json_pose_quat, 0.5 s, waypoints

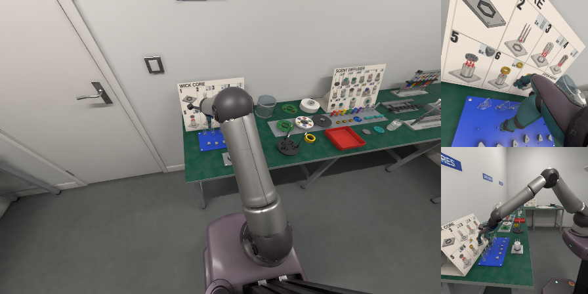R 710 91 883, 0 0 -100, 94 -34 0, 91, tips 15 -5 124, 23 99 125, 6 102 125, -10 40 66, -21 39 59. Base. Head -9 52. Camera 18 143 1517, 61 -9 -79, -15 -99 0
{"arm": {"position": [0.710, 0.091, 0.883], "rotation": [0.002, -0.820, -0.572, 0.001], "gripper": 0.091, "thumb": [0.015, -0.005, 0.124], "index": [0.023, 0.099, 0.125], "middle": [0.006, 0.102, 0.125], "ring": [-0.010, 0.040, 0.066], "little": [-0.021, 0.039, 0.059]}, "base": [0.000, 0.000, 0.000], "head": [-0.150, 0.901]}

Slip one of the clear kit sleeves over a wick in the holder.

{"arm": {"position": [0.708, 0.089, 0.855], "gripper": 0.044, "thumb": [0.015, 0.020, 0.124], "index": [0.023, 0.075, 0.126], "middle": [0.006, 0.078, 0.125], "ring": [-0.010, 0.041, 0.065]}}
